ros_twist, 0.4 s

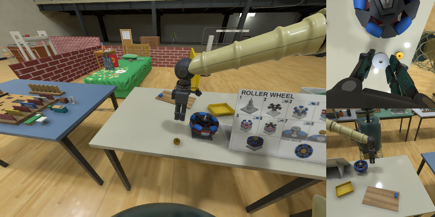R 576 -95 129, 0 -1 -100, -96 27 0, 40. Base. Camera 137 -1 494, 80 -1 -60, -1 -100 0

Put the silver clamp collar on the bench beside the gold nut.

twist: {linear: {x: 0.004, y: 0.076, z: -0.198}, angular: {x: 0.01, y: 0.00, z: -0.68}}
gripper: {position: 0.032}
cmd_vel: {linear: {x: 0.000, y: 0.000}, angular: {z: 0.000}}
